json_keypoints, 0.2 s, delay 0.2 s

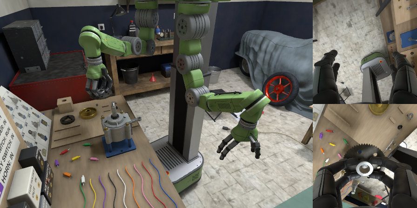R 500 61 245, -1 -1 -100, -87 -50 1, 22, tips 17 -21 130, 18 18 131, -18 16 130, -18 -17 130. L 114 573 70, 0 0 -100, 85 -53 0, 126, tips 18 74 147, 18 -74 147, -18 -74 147, -18 74 147. Base. Camera 693 832 645, -47 -71 -52, -83 55 -1
{"right": {"points": [500.3, 61.8, 364.6, 518.0, 71.7, 244.4, 481.3, 50.5, 244.8], "thumb": [17.3, -20.5, 130.1], "index": [18.4, 17.8, 130.9], "middle": [-18.4, 15.7, 130.1], "ring": [-18.4, -17.0, 130.4]}, "left": {"points": [114.2, 572.6, 189.9, 176.6, 534.6, 69.8, 52.3, 611.4, 69.9], "thumb": [18.4, 74.0, 146.6], "index": [18.4, -74.1, 146.5], "middle": [-18.4, -74.1, 146.5], "ring": [-18.4, 74.1, 146.5]}, "base": [0.0, 0.0, 0.000]}

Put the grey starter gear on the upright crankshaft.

{"right": {"points": [487.9, 150.9, 389.0, 499.2, 157.9, 269.0, 475.7, 144.3, 269.0], "thumb": [18.0, -2.8, 119.3], "index": [18.4, -7.8, 113.6], "middle": [-18.4, -7.6, 114.3], "ring": [-18.4, 6.4, 114.4]}, "left": {"points": [113.9, 572.4, 189.9, 176.4, 534.5, 69.9, 52.0, 611.3, 69.9]}, "base": [-0.1, 0.0, 0.000]}
